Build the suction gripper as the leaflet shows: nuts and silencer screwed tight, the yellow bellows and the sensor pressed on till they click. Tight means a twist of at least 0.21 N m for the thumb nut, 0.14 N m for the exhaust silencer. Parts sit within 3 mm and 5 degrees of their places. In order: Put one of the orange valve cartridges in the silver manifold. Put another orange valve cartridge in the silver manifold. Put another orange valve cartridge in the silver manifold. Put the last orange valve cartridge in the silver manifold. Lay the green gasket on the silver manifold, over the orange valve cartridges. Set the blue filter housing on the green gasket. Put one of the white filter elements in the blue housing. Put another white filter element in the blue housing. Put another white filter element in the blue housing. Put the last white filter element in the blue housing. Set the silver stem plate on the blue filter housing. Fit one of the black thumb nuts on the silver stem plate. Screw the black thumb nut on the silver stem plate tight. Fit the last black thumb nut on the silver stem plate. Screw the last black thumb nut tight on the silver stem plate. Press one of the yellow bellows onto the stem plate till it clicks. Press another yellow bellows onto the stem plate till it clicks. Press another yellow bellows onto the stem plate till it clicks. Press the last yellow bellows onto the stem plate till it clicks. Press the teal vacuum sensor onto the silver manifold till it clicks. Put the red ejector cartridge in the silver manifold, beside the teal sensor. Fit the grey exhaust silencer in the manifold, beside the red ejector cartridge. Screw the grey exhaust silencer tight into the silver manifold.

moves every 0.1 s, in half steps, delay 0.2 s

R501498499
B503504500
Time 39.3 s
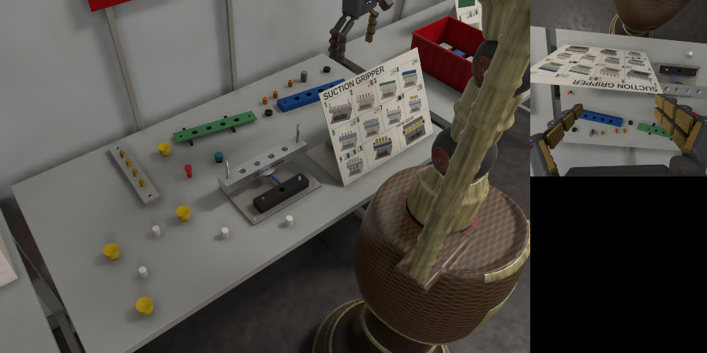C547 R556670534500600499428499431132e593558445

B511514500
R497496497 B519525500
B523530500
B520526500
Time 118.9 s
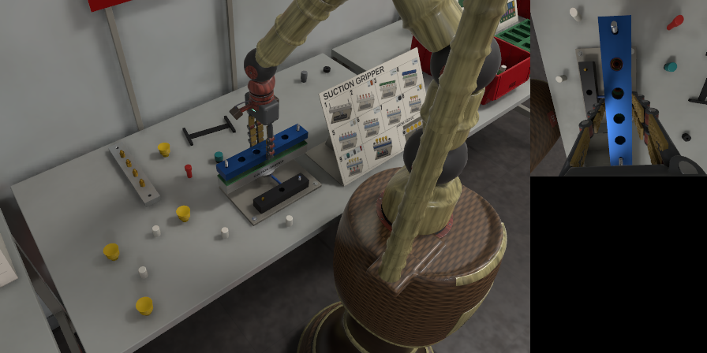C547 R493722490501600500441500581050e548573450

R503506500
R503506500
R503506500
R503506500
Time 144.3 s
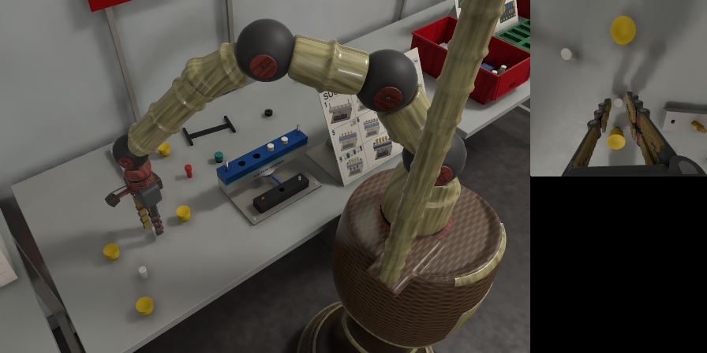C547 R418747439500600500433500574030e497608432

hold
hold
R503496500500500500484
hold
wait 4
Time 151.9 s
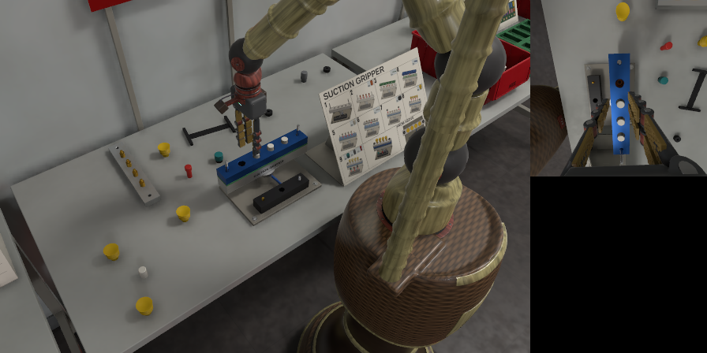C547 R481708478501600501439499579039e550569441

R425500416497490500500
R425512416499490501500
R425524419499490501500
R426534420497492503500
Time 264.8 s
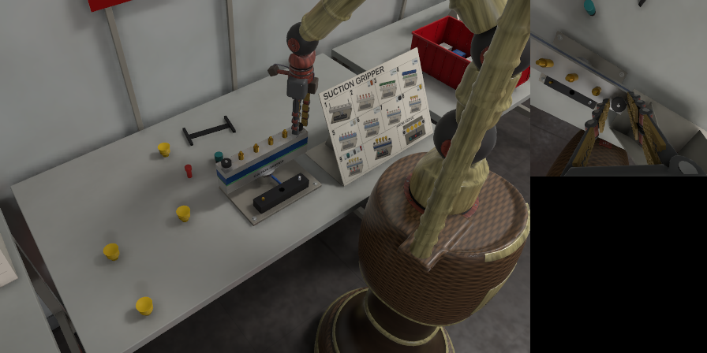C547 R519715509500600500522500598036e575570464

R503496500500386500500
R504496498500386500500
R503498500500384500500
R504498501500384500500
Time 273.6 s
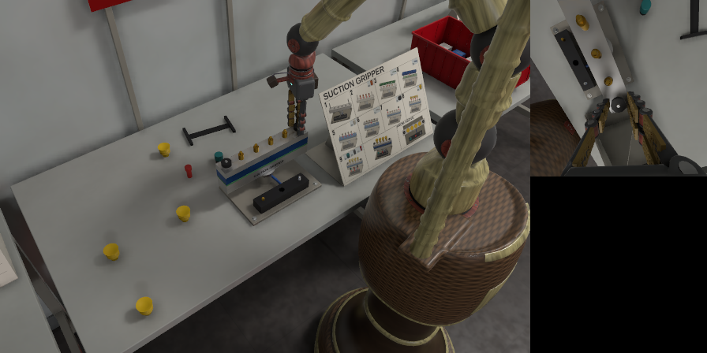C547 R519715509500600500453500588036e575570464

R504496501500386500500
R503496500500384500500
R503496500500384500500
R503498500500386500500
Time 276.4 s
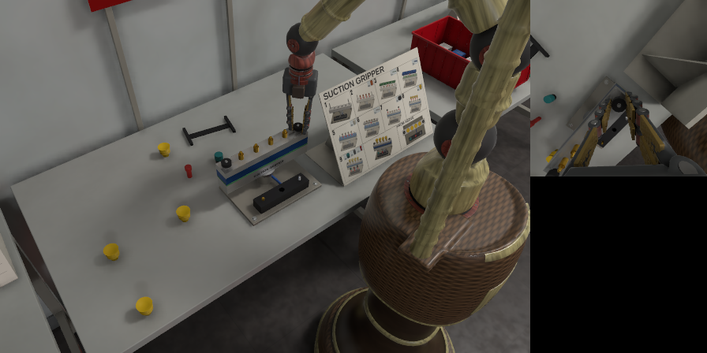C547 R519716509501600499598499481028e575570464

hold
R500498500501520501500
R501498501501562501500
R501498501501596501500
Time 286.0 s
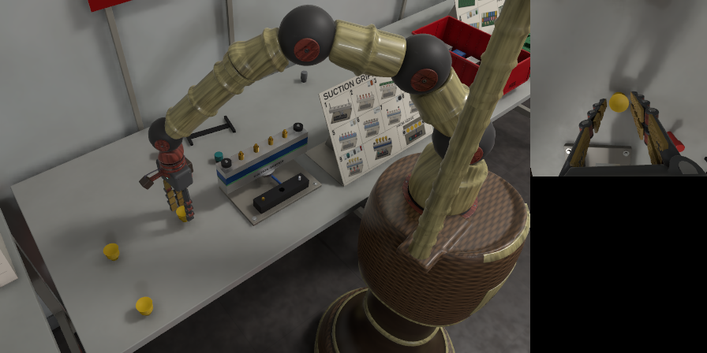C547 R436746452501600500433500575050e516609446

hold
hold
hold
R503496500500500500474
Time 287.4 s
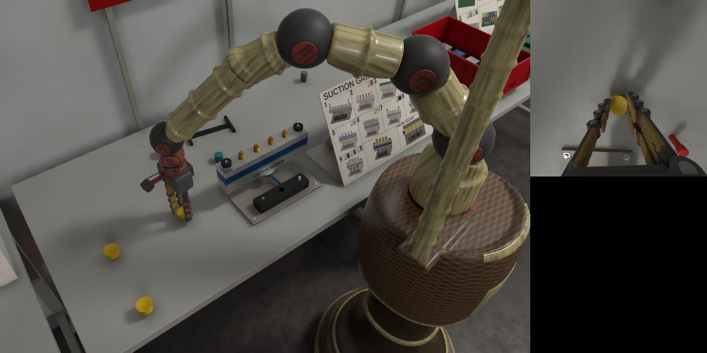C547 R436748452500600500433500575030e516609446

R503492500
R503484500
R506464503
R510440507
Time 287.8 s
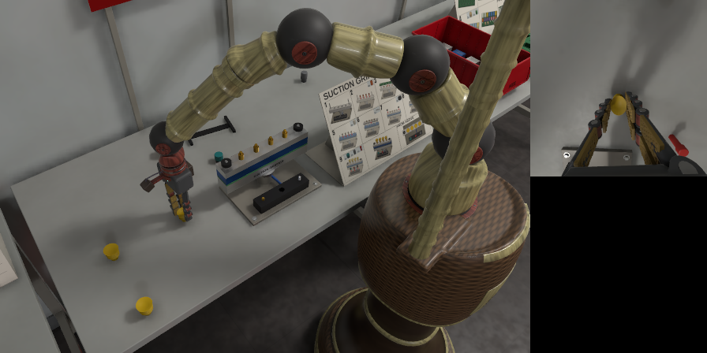C547 R436747452500600500433500575028e516609446

R522414514
R537400522
R548394530500502500500
R553396534
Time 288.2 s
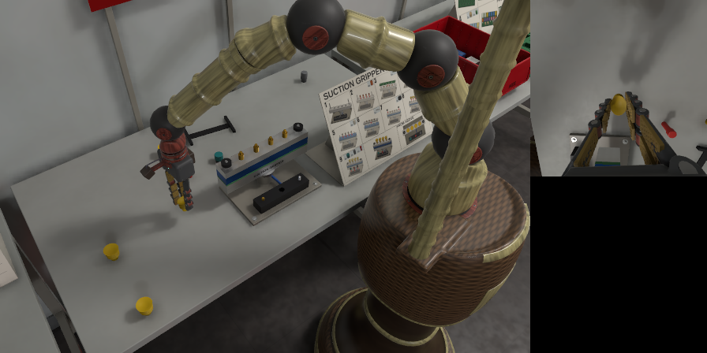C547 R440732455499600500433500575028e524598447

R556398534500502497500
R556400537500504497500
R564408542
R573422547500504497500
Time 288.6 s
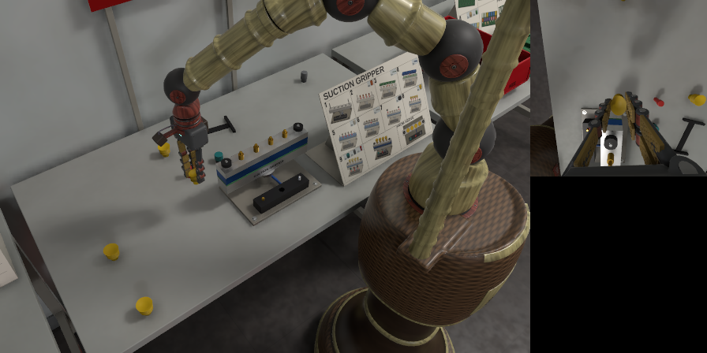C547 R451711462499600500435499576028e539584449

R586446554
R594468560500504497500
R601486564500504497500
R600492566500504497500
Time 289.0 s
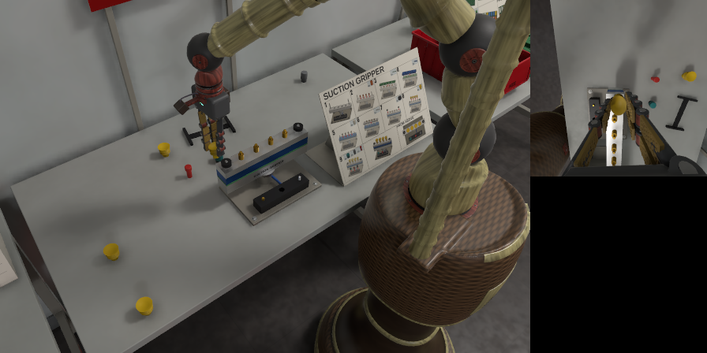C547 R467700473499600500437500577028e554574452

R600494566501504499500
R601496564501504499500
R602496566501504499500
R601498564501504499500
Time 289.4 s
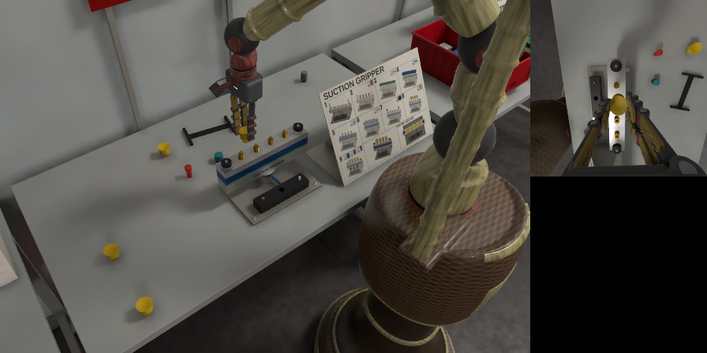C547 R486699486499600499439500579031e567569455

R591502558501504499500
R577508548
R554514536500502497500
R534516522
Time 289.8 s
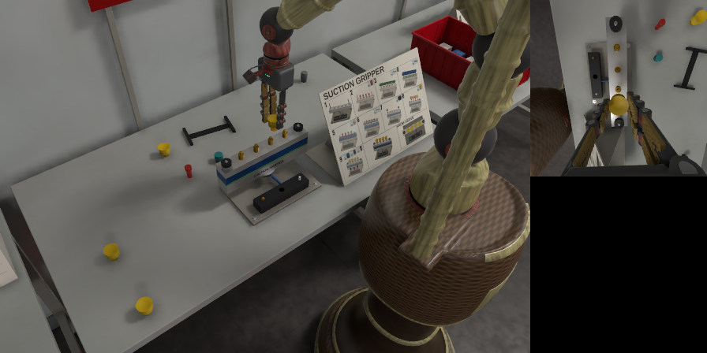C547 R504700498499600499441500581035e577566456

R518512510
R509504505
hold
R506498500
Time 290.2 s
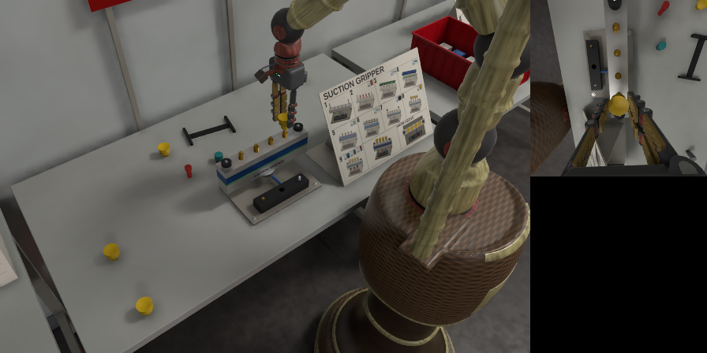C547 R509703501500600499441501581036e577567458

hold
hold
hold
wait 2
R501498499
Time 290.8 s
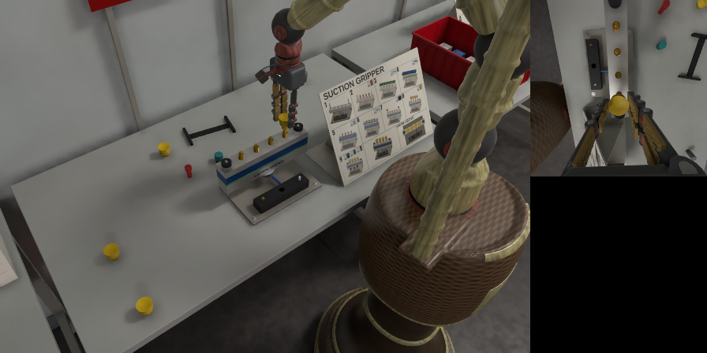C547 R509703501500600499441501581037e577567458

hold
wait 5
R504498501501500501500
R504502501
R504506501501500501500
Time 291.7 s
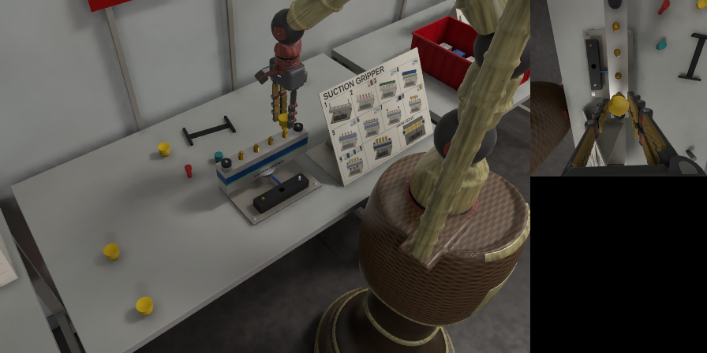C547 R509703501500600499441501581037e577567458

R503508503503500500500
R501508501
R503508500501500501500
R504508498
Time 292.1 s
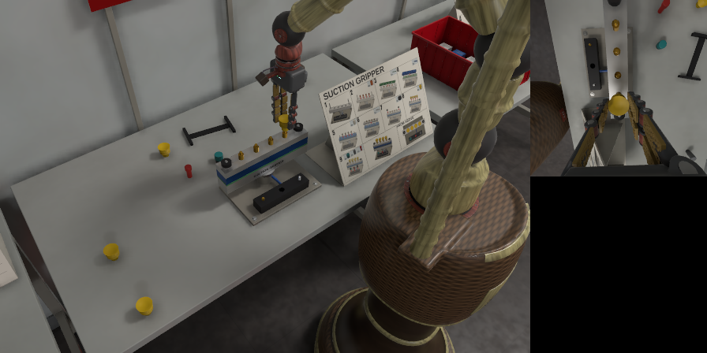C547 R509705501500600501441499581037e576567458

R504506501
R503506500
R503508500
R503510500
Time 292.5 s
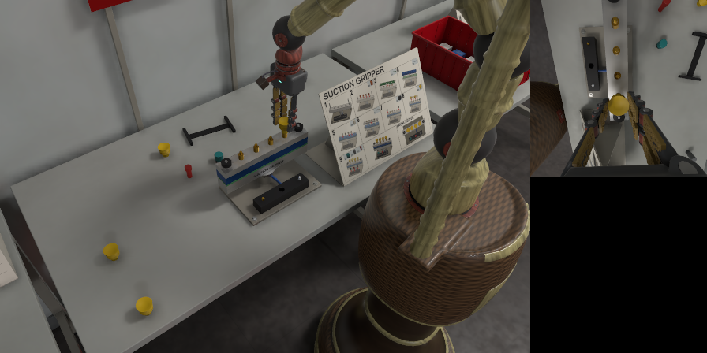C547 R509707501499600501441498581037e575568459

R503512500
R503518500
R503522500
R504524498
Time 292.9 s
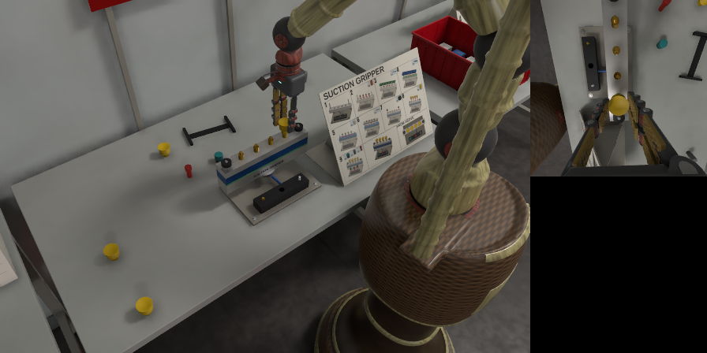C547 R509707501499600501441498581037e575568459

R503498500
hold
hold
hold
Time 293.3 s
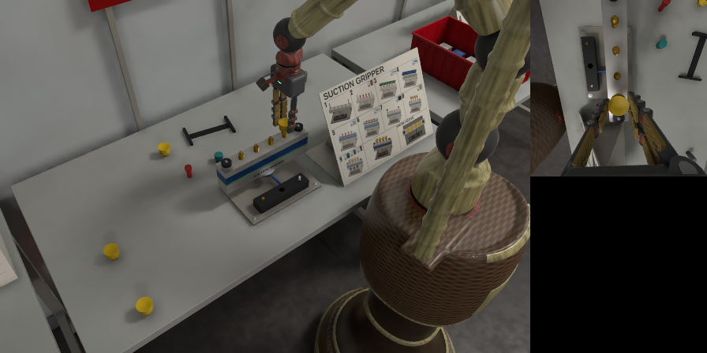C547 R509708501499600501441499581037e575568459

hold
hold
R503494500
R503492500
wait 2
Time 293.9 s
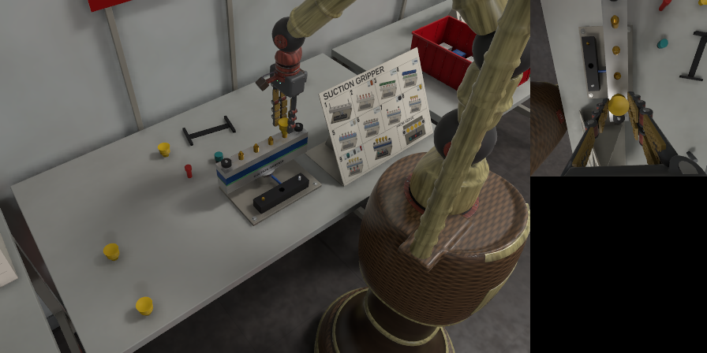C547 R509708501499600501441499581037e575568459

R504496498
hold
hold
hold
R503496500
hold
hold
hold
R503496500500500500521
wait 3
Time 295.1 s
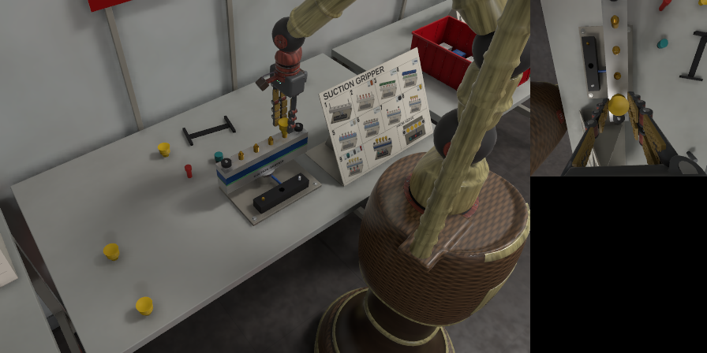C547 R509708501499600501441499581037e575568459

hold
hold
hold
hold
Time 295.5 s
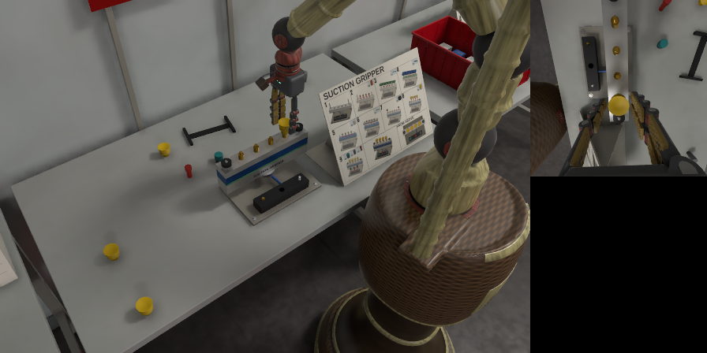C547 R509707501499600501441499581058e575568459

hold
R504492498
R504480498
R503462500
R496448502
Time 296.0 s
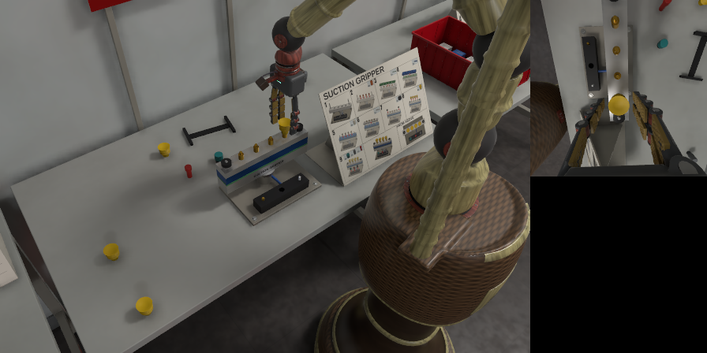C547 R509706501499600501441499581058e576568458

R481444507
R458454511
R427480515
R405508519
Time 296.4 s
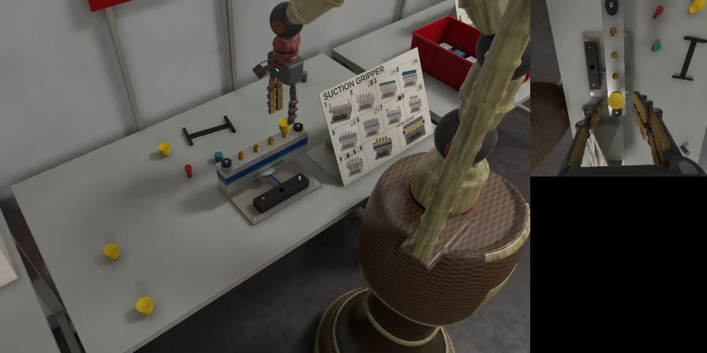C547 R504696502499600501441498581058e577566457

R396528522
R399536522
R405540519
R405540519
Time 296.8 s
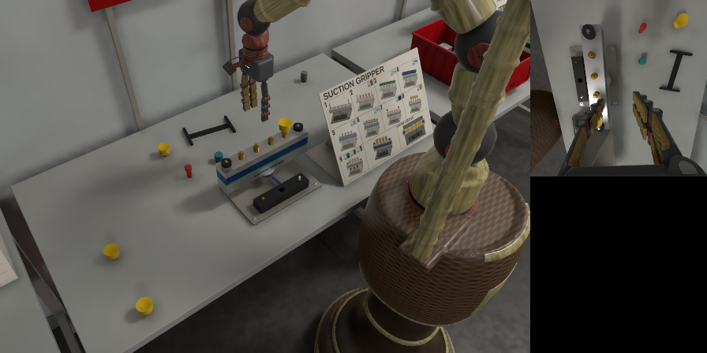C547 R483701507501600501441500581058e560573464

R405542519500500503500
R402542519
R402544519
R401542521
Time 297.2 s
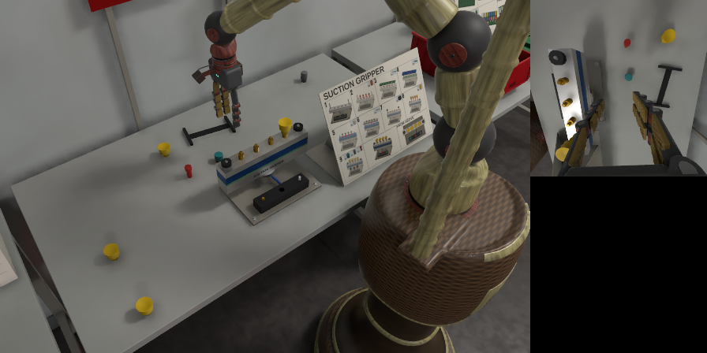C547 R463710510501600500441500581058e543585470

R403544520
R403542520
R403542520
R403542520
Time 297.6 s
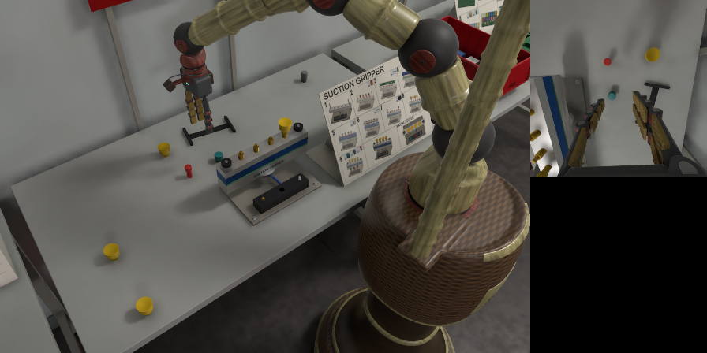C547 R442719514501600500441501581058e527601476

R405542519
R409542520500502503500
R420542517
R436542515
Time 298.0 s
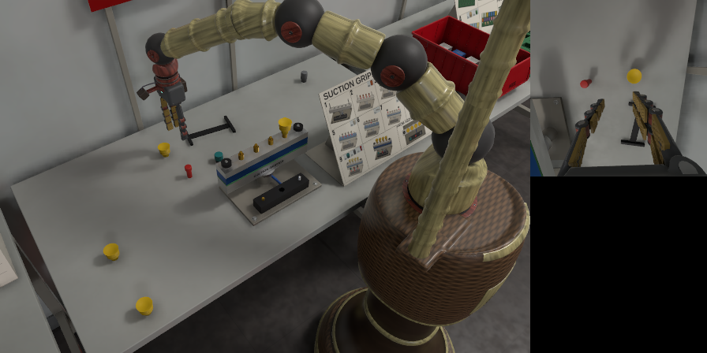C547 R421729518501600500441501581058e513623479

R459534509
R479522505
R494510503
hold
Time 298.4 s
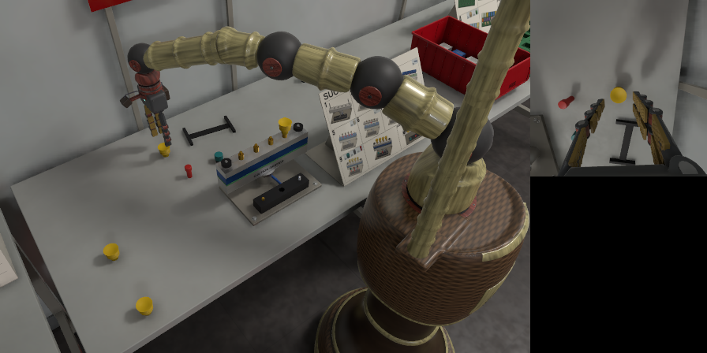C547 R411737521501600500442501581058e506642481

R504498498
R504498498
hold
hold
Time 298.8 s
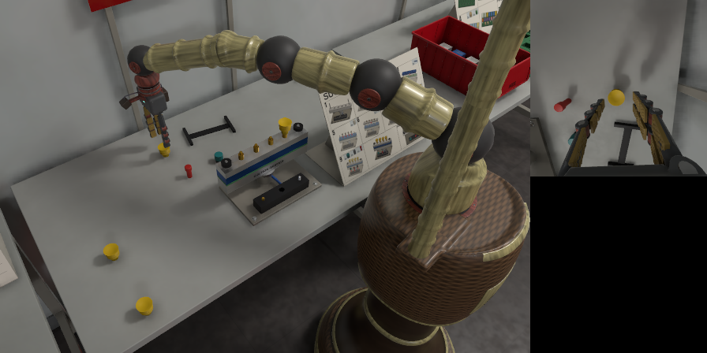C547 R410737521500600500442500581058e506643481

hold
hold
R507494498
R508494497
hold
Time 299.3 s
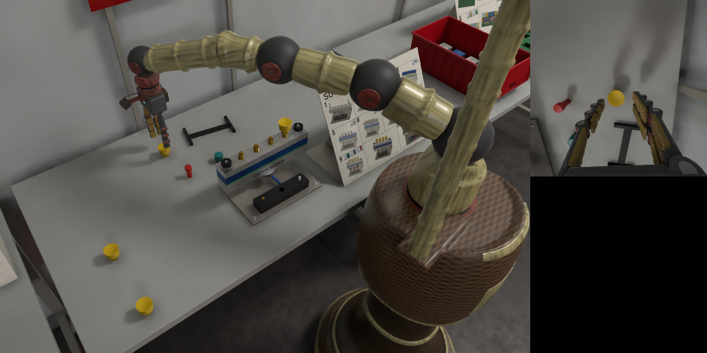C547 R410738521500600500442500581058e506643481

R507494498
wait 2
R507500498500500500492
R508506494
R508520491
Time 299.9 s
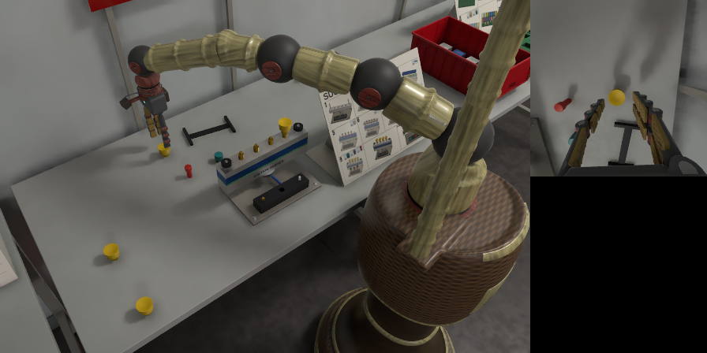C547 R410737521500600500442500581058e506642481

R508532491
R507538495
R504532498
R504518498
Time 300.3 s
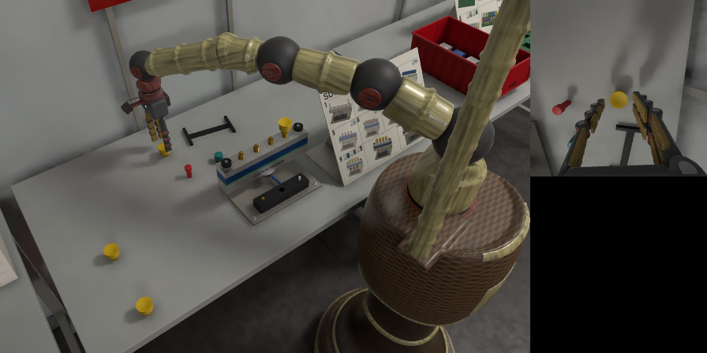C547 R411743519500600500442500581054e505644481

R507508498
hold
hold
hold
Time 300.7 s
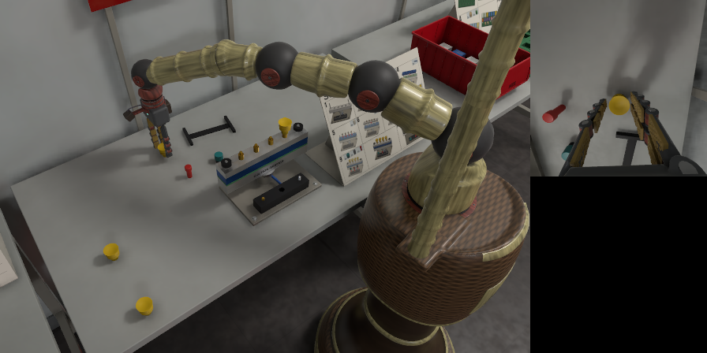C547 R411747519500600500442500581050e505646481

hold
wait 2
R504494498500498500474
hold
hold
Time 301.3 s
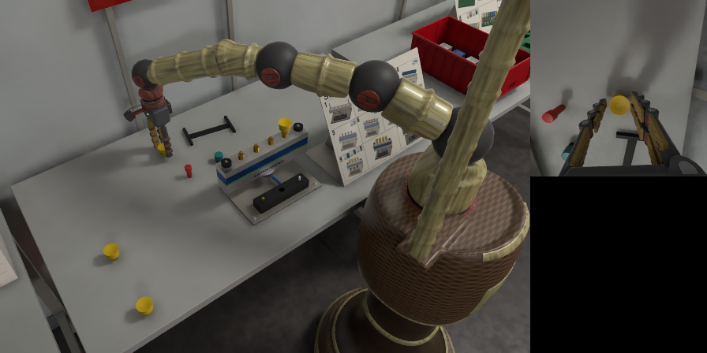C547 R411747519500600500442500581050e505646481

hold
hold
hold
hold
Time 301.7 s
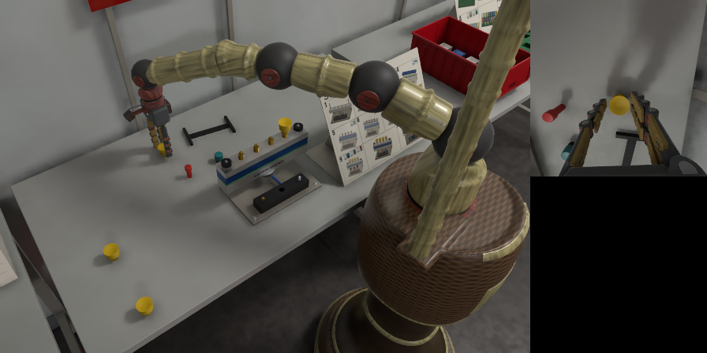C547 R411747519500600500441500581045e505646481

hold
hold
hold
hold
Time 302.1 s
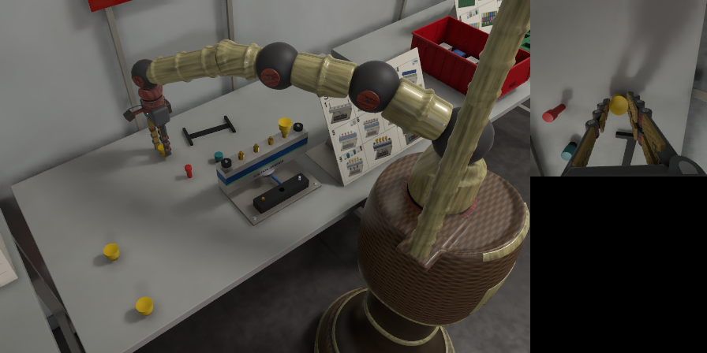C547 R411747519500600500441500581032e505646481

R507492498
R510478498
R511458497
R525440493
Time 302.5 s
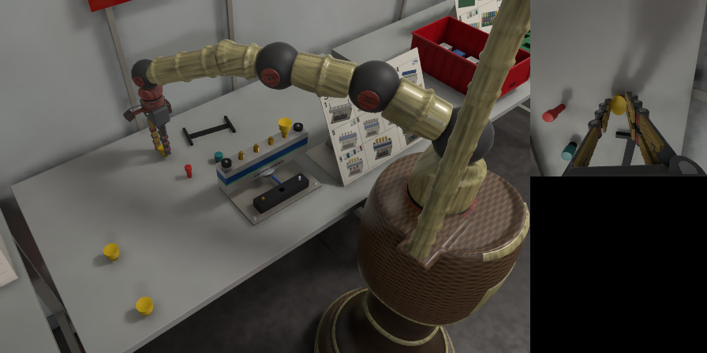C547 R411747519500600500441500581028e505645481

R552432485
R575430479
R591436474
R596444471499500499500
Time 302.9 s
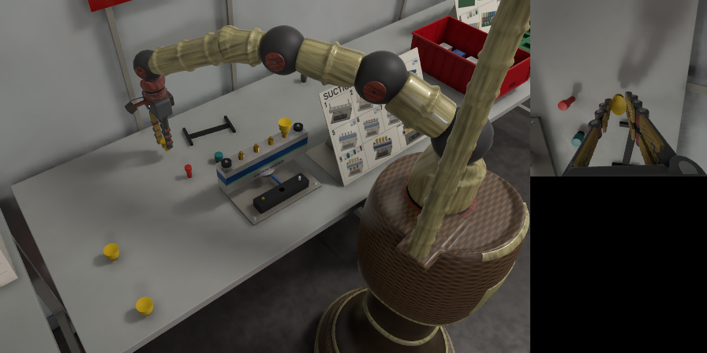C547 R418736517500600500441499581028e512625479

R596448471
R596448471
R598448472
R598448472
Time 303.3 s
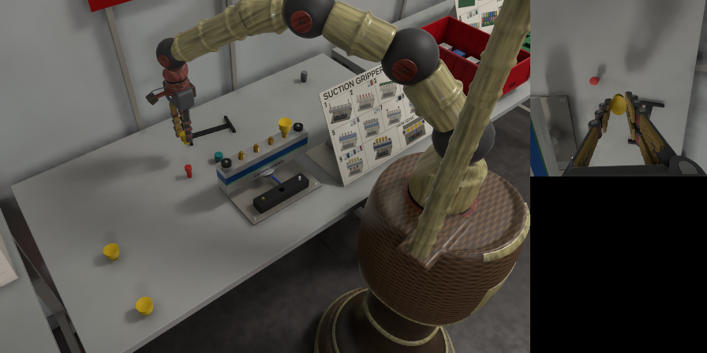C547 R437725512499600501441499581028e526603474

R598446472
R598446472
R598448472
R598448472
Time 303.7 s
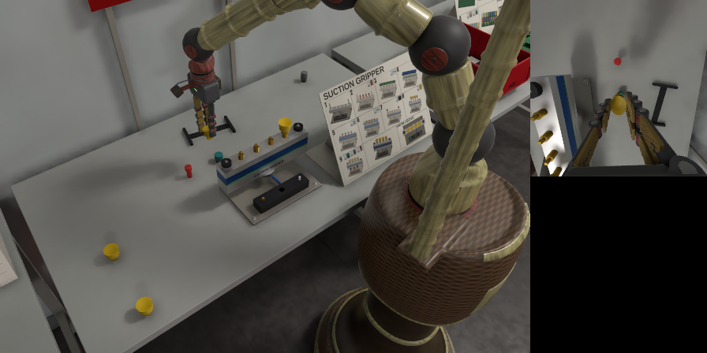C547 R457715506499600501441499581028e541587468

R596448471
R599450471
R601454472
R595466473
